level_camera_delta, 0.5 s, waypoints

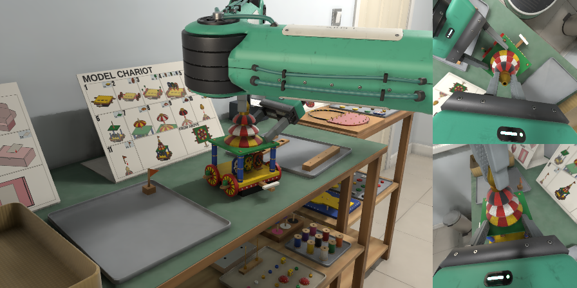R 104 305 952, -69 52 -50, -59 0 81, 75. L 66 228 924, 0 100 0, -34 0 -94, 25. Base. Camera 436, 0 33 94, 100 0 0

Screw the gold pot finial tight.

R501507500501500498500 L499501500500615500475 B500500500
